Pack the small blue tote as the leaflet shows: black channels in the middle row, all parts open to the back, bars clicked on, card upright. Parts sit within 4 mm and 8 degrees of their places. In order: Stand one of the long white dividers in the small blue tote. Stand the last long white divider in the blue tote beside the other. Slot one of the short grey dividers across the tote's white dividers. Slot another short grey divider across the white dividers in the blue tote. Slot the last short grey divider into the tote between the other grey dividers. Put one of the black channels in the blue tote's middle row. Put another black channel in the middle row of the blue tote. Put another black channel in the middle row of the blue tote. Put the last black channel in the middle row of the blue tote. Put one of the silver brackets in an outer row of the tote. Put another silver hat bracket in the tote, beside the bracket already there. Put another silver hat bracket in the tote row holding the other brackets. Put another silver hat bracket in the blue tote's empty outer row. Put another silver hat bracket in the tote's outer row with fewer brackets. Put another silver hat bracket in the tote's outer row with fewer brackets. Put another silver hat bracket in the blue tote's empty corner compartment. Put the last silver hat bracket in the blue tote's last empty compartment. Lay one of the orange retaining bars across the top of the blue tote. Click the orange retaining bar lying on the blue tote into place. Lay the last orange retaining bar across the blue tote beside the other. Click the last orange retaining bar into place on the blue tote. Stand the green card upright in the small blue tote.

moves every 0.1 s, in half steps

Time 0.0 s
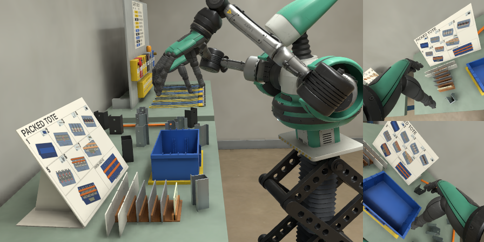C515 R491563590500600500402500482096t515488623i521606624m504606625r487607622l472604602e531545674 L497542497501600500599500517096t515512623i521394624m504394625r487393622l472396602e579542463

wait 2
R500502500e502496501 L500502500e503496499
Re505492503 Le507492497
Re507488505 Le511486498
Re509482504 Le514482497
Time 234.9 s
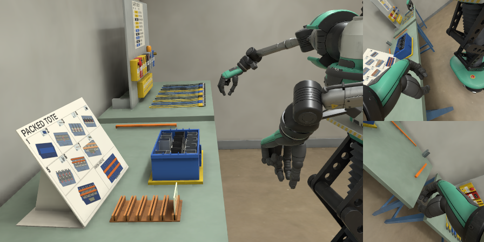C515 R549589715485598516401486490012t515534624i523560626m506560625r490540566l479539560e629524646 L557587444503600503517503401024t515472624i524434625m506434625r490460566l479461559e631523390

B495458543
B494456547
B494453549
B493451551
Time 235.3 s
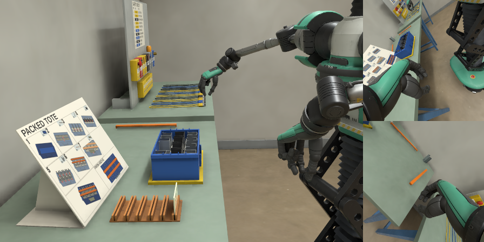C515 R524589720483598514403487478012t515534624i523560626m506560625r490540566l479539560e613524662 L568587453502600504530503405024t515472624i524434625m506434625r490460566l479461559e648523408

B494449553
B494447555
B494445556
B493445557
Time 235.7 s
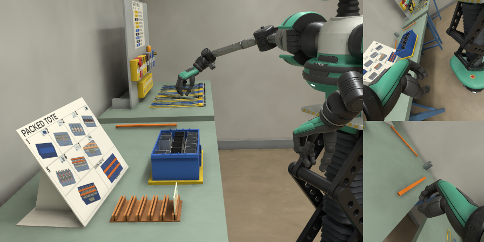C515 R495590723481598511408487463012t515534624i523560626m506560625r490540566l479539560e592524679 L579587465502600504544503410024t515472624i524434625m506434625r490460566l479461559e665523433

B493445558
B493444558
B493444558
B493444558
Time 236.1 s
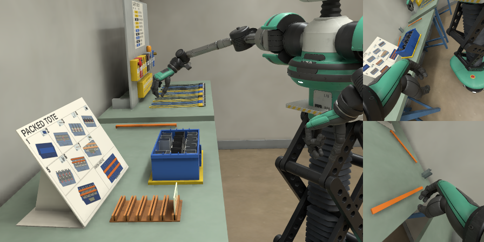C515 R464590721480598508415487449012t515534624i523560626m506560625r490540566l479539560e567524693 L589587480501600504558503418024t515472624i524434625m506434625r490460566l479461559e678523461

B494445557
B494446556
B494447555
B493449553
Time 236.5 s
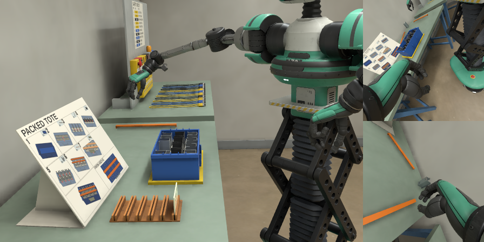C515 R435590714479598505424487436012t515534624i523560626m506560625r490540566l479539560e541524702 L595587495500600504570503428024t515472624i524434625m506434625r490460566l479461559e687523491

B494451551
B494454548
B494456546
B494459543
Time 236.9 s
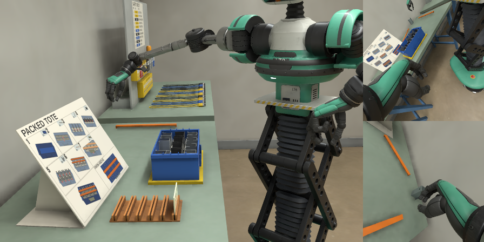C515 R411590704478598502433487427012t515534624i523560626m506560625r490540566l479539560e517524707 L599587509500600504579503438024t515472624i524434625m506434625r490460566l479461559e691523518

B495462540
B495465536
B496469532
B496472528
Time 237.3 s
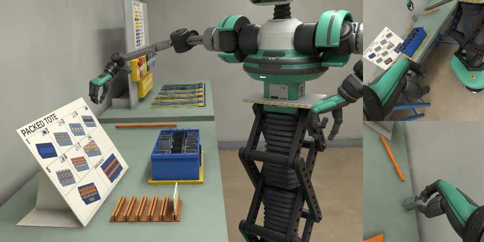C515 R395590695478598500441487421012t515534624i523560626m506560625r490540566l479539560e499524708 L601587519500600504584503446024t515472624i524434625m506434625r490460566l479461559e691523538

B497476524
B497480521
B498485517
B498489512
